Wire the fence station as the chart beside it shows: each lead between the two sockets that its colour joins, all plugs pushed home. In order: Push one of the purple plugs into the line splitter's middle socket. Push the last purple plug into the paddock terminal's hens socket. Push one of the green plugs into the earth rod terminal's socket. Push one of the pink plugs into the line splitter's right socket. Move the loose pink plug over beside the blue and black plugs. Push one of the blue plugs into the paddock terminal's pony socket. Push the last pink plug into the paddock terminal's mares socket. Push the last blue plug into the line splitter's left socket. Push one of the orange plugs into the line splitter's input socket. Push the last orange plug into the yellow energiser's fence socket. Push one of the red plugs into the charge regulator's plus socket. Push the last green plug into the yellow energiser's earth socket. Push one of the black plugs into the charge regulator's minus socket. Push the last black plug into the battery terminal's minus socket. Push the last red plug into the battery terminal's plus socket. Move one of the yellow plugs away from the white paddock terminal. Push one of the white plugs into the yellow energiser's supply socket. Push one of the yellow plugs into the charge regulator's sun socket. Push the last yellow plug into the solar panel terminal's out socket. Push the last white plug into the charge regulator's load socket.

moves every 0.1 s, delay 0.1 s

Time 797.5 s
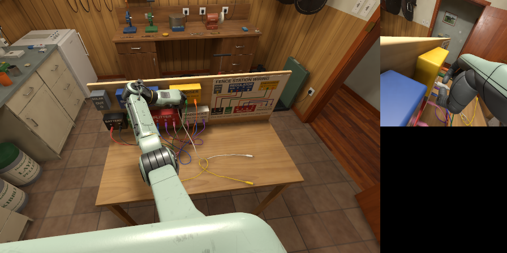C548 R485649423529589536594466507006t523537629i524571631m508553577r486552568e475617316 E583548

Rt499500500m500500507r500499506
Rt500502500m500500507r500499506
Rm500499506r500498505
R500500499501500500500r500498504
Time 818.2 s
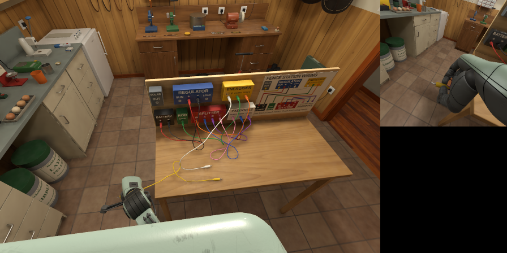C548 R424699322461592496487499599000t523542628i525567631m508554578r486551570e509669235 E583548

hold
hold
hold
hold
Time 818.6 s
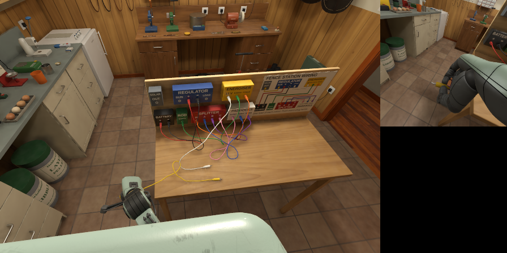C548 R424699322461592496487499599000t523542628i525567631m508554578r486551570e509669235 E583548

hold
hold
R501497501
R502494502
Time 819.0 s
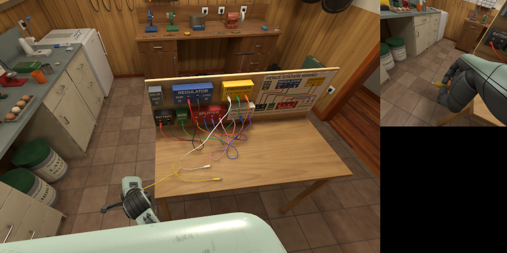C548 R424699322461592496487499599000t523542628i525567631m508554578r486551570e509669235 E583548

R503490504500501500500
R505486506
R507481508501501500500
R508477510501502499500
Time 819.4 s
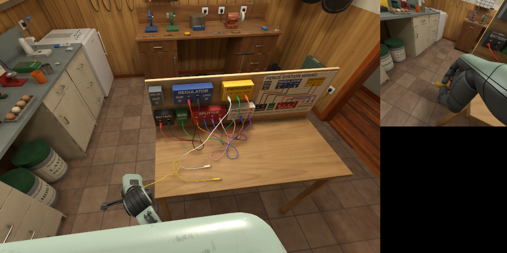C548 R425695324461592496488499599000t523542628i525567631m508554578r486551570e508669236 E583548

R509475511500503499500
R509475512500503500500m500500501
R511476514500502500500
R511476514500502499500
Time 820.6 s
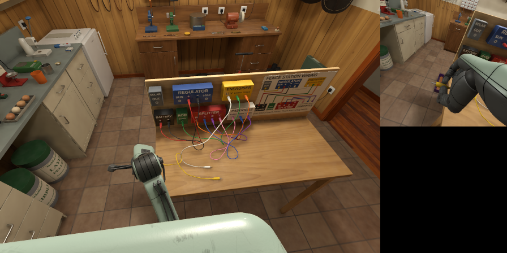C548 R441665343461592501501499600000t523542628i525567631m508554579r486551570e499666255 E583548

R514482520499505499500
R514483520498505499500
R515483520498506500500
R515483520499506500500
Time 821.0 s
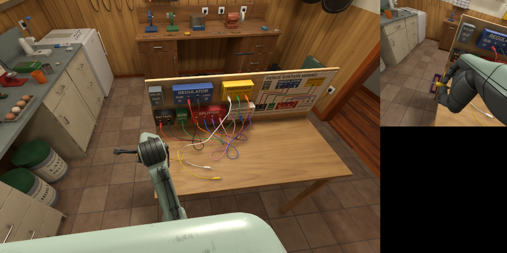C548 R447657352462592503509501600000t523542628i525567631m508554579r486551570e496663266 E583548

R515484520499506500500
R516485520499506499500
R517486521499506499500
R517488522498506500500
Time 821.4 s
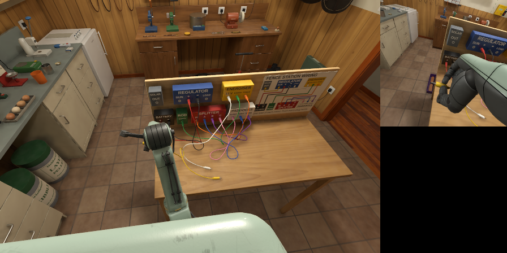C548 R454650361462592504518503598000t523542628i525567631m508554579r486551570e495659276 E583548

R517489522498506500500
R517489522499507500500
R517491522499506500500
R518494522498506500500
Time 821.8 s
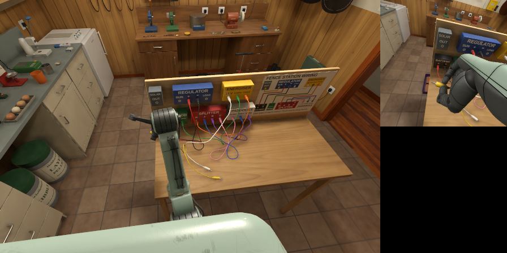C548 R462645371462592505527506596000t523542628i525567631m508554579r486551570e496654285 E583548

R518497523498505500500
R519498524499505500500
R518500524499505500500t501504499
R518500524499504500500i501495497m500500499
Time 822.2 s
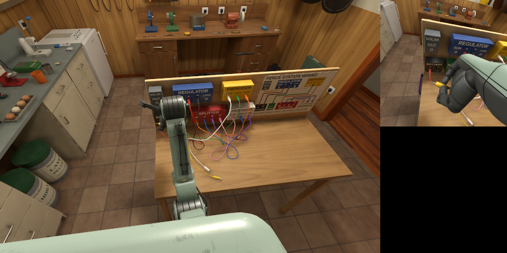C548 R470643381462592505535509593000t523542628i525567631m508554579r486551570e499650293 E583548

R518500524498504500500t502505498i501494497m500500498r500501499
R518501524498504500500t501506497i501494496r500501498
R519501524499504500500t501507497i501493496
R518501523499504501500i501492496m500500499
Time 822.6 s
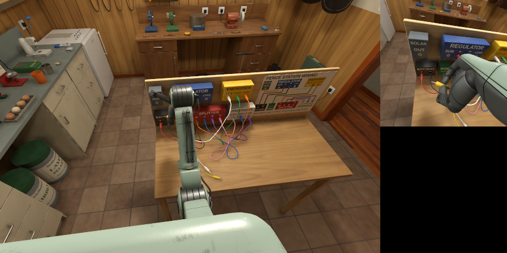C548 R478643392462592504540512591000t523542629i525567631m508554577r486551569e502645300 E583548

R517501521499503501500
R515501519499503500500
R512502515499503500500t501508496
R509502511
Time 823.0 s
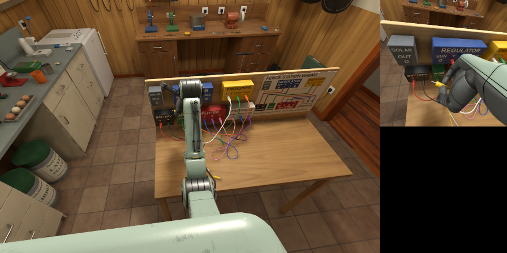C548 R486644402461592504544515588000t523542629i525566631m508554576r486552568e505640305 E583548

R506501507500501500500t500507497i501494496
R504500504t500504498i501496497
Ri501496498m500500501
R500500500r500499501
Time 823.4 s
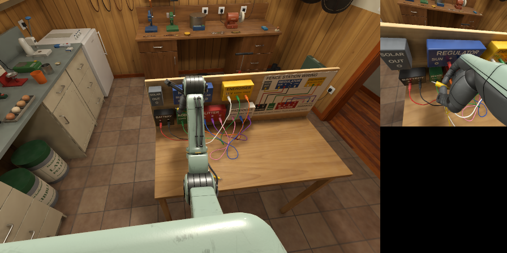C548 R489645405461592503546516587000t523542629i525567631m508554576r486552568e507638307 E583548

Rm500500502r500499502
hold
hold
R500499500500501500500
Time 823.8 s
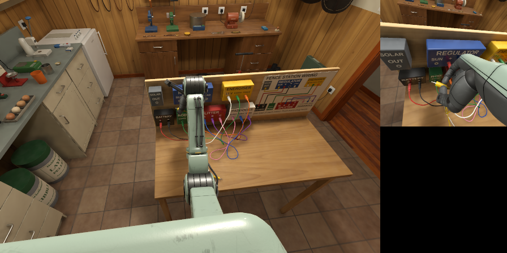C548 R489645406461592504546516587000t523542629i525567631m508554578r486551569e507638307 E583548

R500499500501503499500
R499500500503505498500
R499500499504507497500
R499500499505509496500
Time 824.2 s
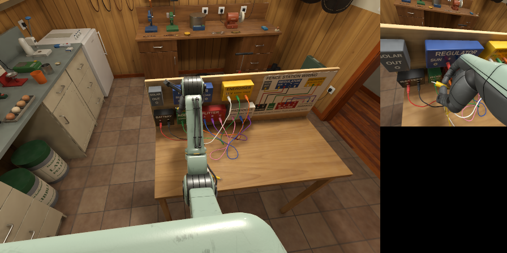C548 R489645406462592507550514586000t523542629i525567631m508554578r486551570e506639306 E583548

R498500499506511496500
R498500500507512495500
R497500501507513495500
R497501500506513495500i500495497m500500499r500500499
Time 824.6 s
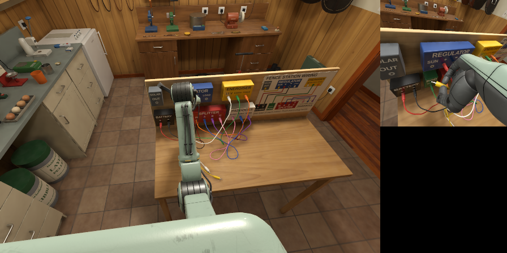C548 R489645407471593521564503577000t523542629i525567631m508554578r486551570e501642302 E583548

R498501501506513495500t500505498i501494497r500501499
R498502502505513495500t500506497i501494496m500500498r500501498
R497502502505513494500t500507497i501493496
R497502502505514494500t500506497i501494496
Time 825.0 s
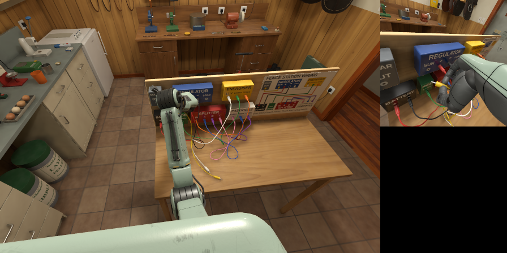C548 R488646409483593534577492563000t523542629i525567631m508554577r486551568e495644299 E583548

R498502502505514495500t501507497i502493496
R498502503504514495500i502492496
R498502504504514495500i501493496
R498502504503514495500
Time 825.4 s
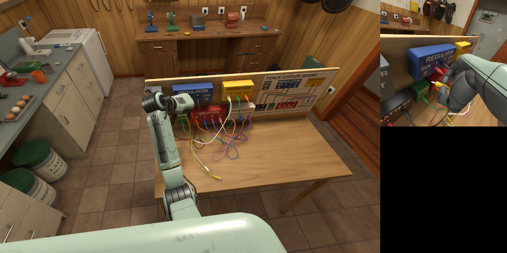C548 R488646411498591542588481544000t523542629i525567631m508554576r486552568e489643299 E583548

R497502503502514495500i501492496
R498503503502514495500t500507497i501493496
R498503504502513495500t500508496
R498503504501512496500
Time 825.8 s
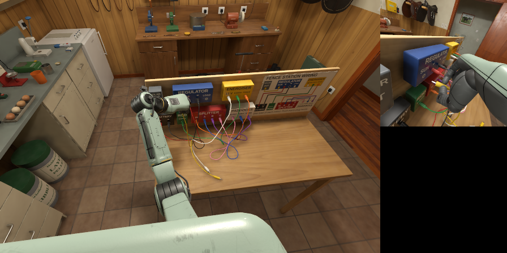C548 R489647413515588544593473523000t523542629i525567631m508554576r486552567e484638302 E583548

R498503505500511497500
R498503507500509497500
R499502508500507497500
R499500509500504499500
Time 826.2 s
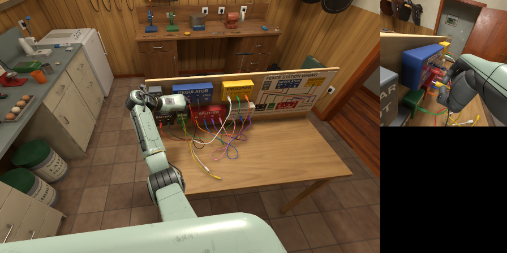C548 R489649416527587542594467507000t523542629i525567631m508554576r486552567e479631307 E583548

R499499509t500506497
R500500506i501494496
R500500504t500503499i501496498
Rt500503498m500500501r500500501
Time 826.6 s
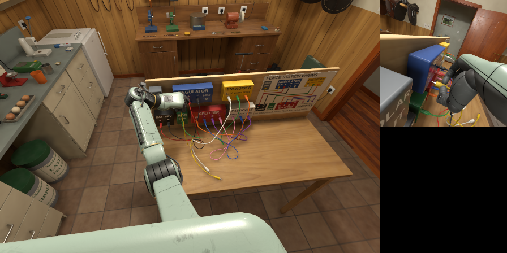C548 R489649419529587541594466504000t523542629i525567631m508554576r486552567e478625311 E583548

Rm500500502
Rr500499502
hold
hold
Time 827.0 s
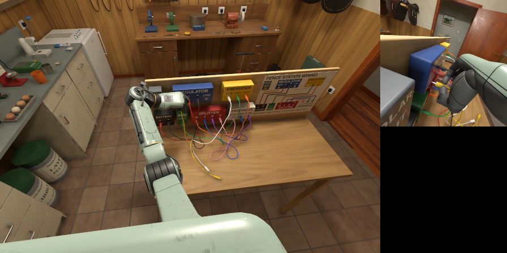C548 R489649420529587541594466504000t523541628i525566631m508554578r486551569e478625311 E583548

R500499500
R500498500499501500500
R500497501
R500498502
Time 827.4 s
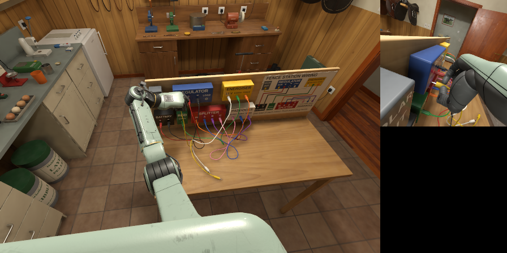C548 R489649420529587540594467504000t523542628i525566631m508554578r486551570e478624312 E583548

R500499502
R500499502
hold
R500499501
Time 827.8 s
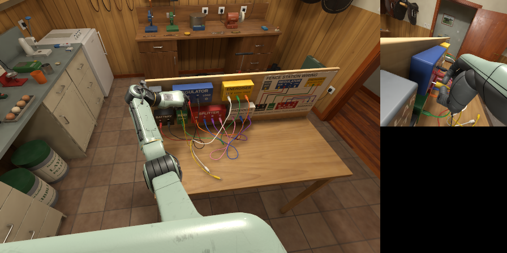C548 R489648421529587540594467503000t523542628i525566631m508554578r486551570e477622313 E583548

R500500502
hold
hold
hold
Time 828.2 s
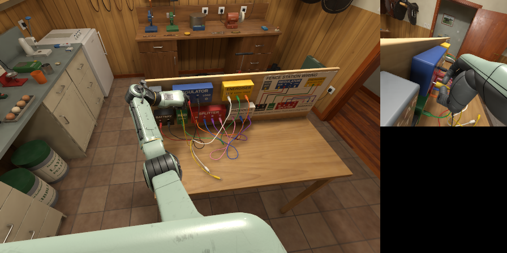C548 R489648421529587540594467503000t523542628i525566631m508554578r486551570e477622313 E583548

Rt500504499
hold
R500500501r500500499
R500500502m500500499
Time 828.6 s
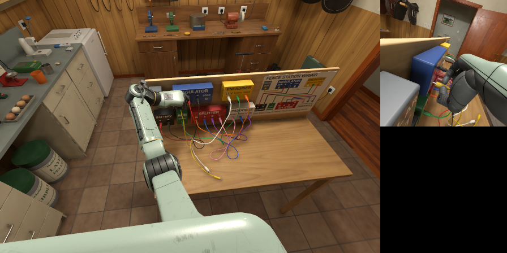C548 R489648421529587540594467503000t523542629i525567631m508554578r486551570e477622313 E583548

R500499502
R499500502t501505498i501495497r500501499
R499500503m500500499
Rt502506497i501494496
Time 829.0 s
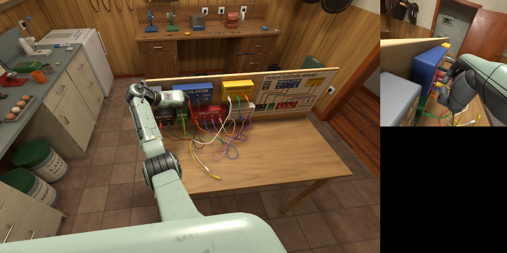C548 R489649422529587540594467503000t522542629i525567631m508554577r486551568e477621314 E583548

R500499503t502507497i501493496
R500500503t502508496i501492495
Rt502509496i502491495
hold
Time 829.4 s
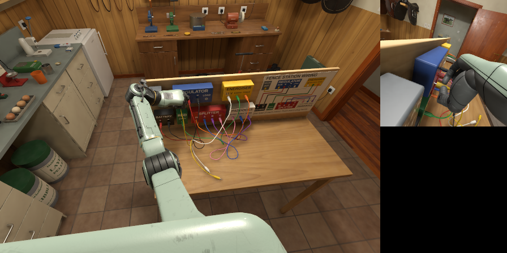C548 R489648423529587540594466503000t522542628i525567631m508554576r486552568e477620315 E583548

R500499501r500500499
hold
hold
hold
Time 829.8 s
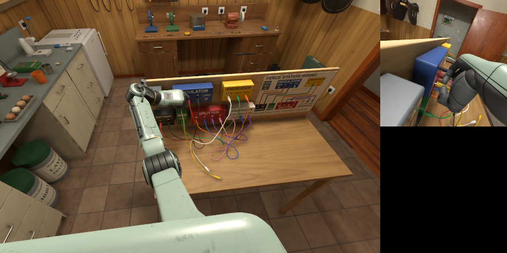C548 R489648423529587540594467503000t522542628i525567631m508554576r486552567e477620315 E583548

Rt501504498i501495497
Rt501500500i500499500
Rt500499500i500501500
Rt500499500
Rt500499500i500502500
Rt500498500
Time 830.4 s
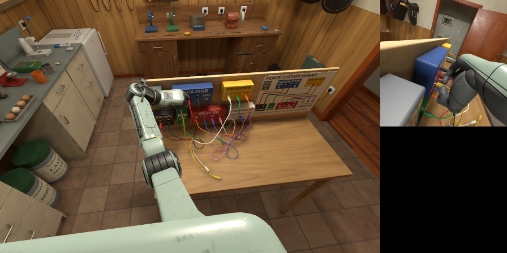C548 R489648423529587540594467503000t522541628i525567631m508554576r486552567e477620315 E583548

Rt500495500i499505500m500500501r500500501
Rt500494500i499508499m500499506r500498506
Rt500497500i499506499m500500507r500497508
Rm500500507r500497508
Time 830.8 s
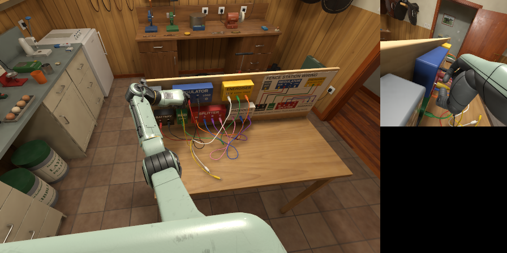C548 R489648423529587540594467503008t522536628i524574631m508553580r486550571e477620315 E583548

Rt500501500m500500507r500499506
Rr500500504
R500501498m500500504
R500502496502499500500m500500502
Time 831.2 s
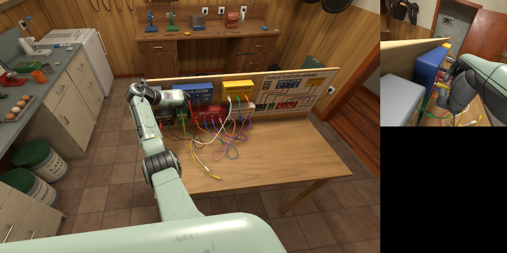C548 R489648423529587540594467503009t522536628i524576631m508553588r486548579e477620315 E583548

R501503494503498500500r500500501
R501503493503498500500
R501502493503498500500
R501502494503497500500
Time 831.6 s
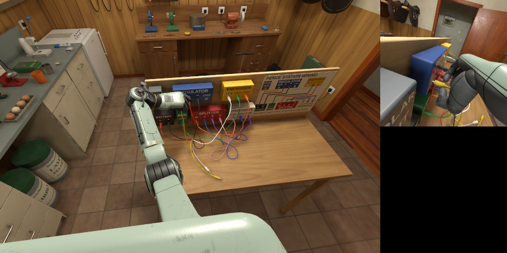C548 R489650421528585544594467505008t522537628i524576631m508553590r486548580e478625311 E583548

R501502495
R501501497501499500500
hold
hold
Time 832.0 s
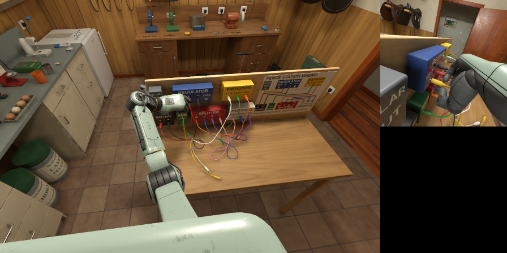C548 R489650419527584547594467506008t522537628i524576631m508553590r486548580e479630308 E583548

hold
R501500501t500503500i500496500
R502500501t500504500i500495500
Ri500495500
Rt500502500i501495500
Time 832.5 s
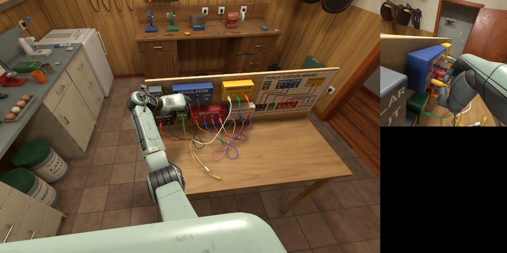C548 R489650420527584547594466506003t522540628i524572631m508553590r486548580e479630308 E583548

Rt500502500i501495500
Rt500503500i501495500
Rt500503500i500495500
Rt500501500i499500500
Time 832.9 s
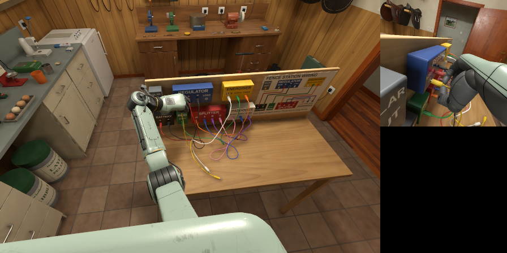C548 R489650420527584547594466506000t522542629i525567631m508553590r486548580e480630308 E583548

Rt500503499i500497498m500500499r500500499
Rt500506497i501493496m500500496r500500497
R500499500t501509496i502491495r500500496
R500499501t501509496i502491495m500500496r500500496
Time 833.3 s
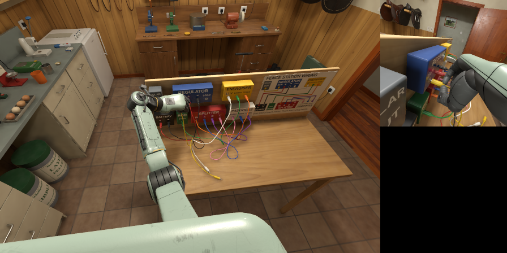C548 R489650420527584547594466506000t522543628i525565631m508553587r486548578e479630308 E583548

R499499502i502491495m500500496r500500497
R498499503t502510495i502490495m500500496r500500497
R498499504m500500496r500501497
R498500506t501510495m500500496r500501497
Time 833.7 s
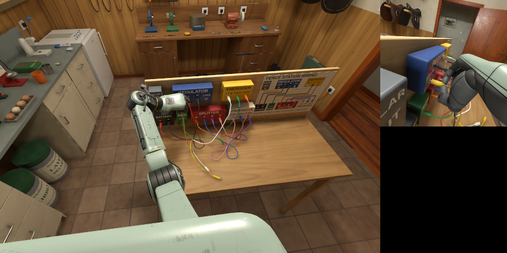C548 R489650420527584547594466506000t522544628i526565631m508553582r486548573e479630309 E583548

R498500507m500500496r500501497
R497500507
R497500508m500501497r500501497
R497501508
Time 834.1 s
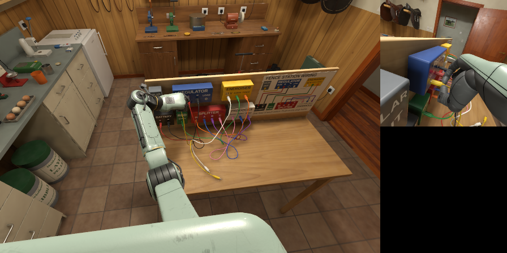C548 R489650422527584547594466506000t522544628i526565631m508553577r486550570e479629310 E583548

R497501507
Rr500501499
hold
hold
R497500505
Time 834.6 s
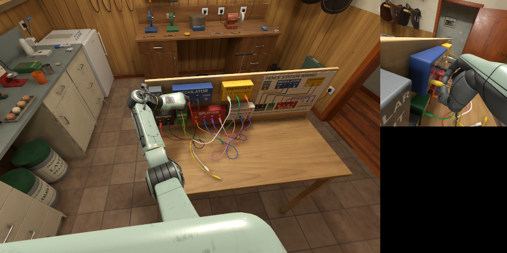C548 R489650422527584547594467505000t522544628i526565631m508554576r486551567e479628311 E583548

R498500504
R499500502
R500499500
R500499499
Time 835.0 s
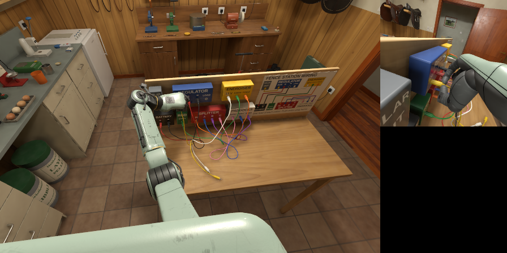C548 R489650422527584547594467506000t522544629i526565631m508554576r486551567e479629309 E583548

R499499498
hold
hold
R500500500i501489494
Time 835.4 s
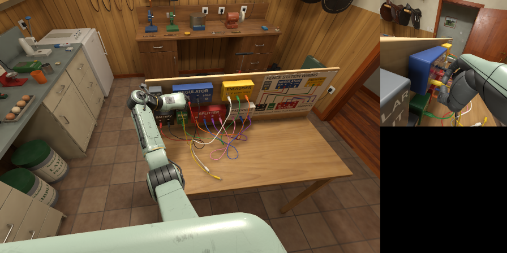C548 R489649421527584547594467506000t523544629i527565631m508554576r486551567e479629308 E583548

Rt501506496i500494495m500499503r500499503
R499499501t500498499i498503498m500499507r500499506
Rt499493500i496510499m500497510r500497511
Rt499492501i498512501m500499509
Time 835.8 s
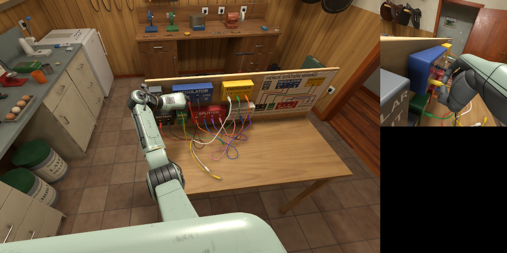C548 R489650421527584547594466506000t523543628i526565630m508553579r486550570e479629309 E583548

Ri498509501m500501507r500499506
Rt500498500i499503500
hold
hold
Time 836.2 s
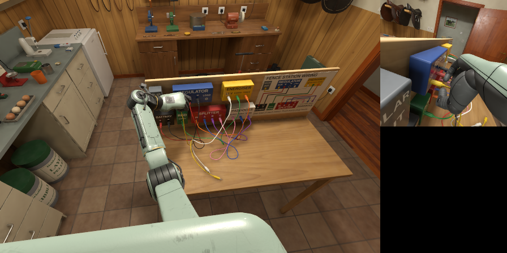C548 R489649421527584547594466506010t522536629i523577631m508553589r486548580e479629309 E583548

R499497498t500499500i500501500
R498493496
R497489491
R498487484499500500500
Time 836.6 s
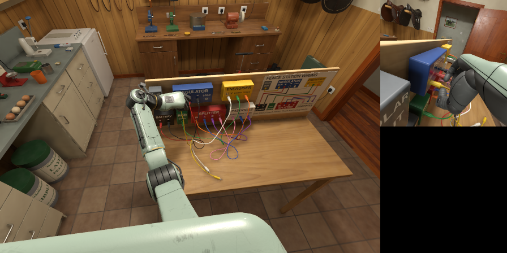C548 R489647420527584547594466506011t522535629i523578630m508553590r486548580e479629308 E583548

R500492476496498499500
R503499470492495497500
R505504469489493496500
R505505470488492495500
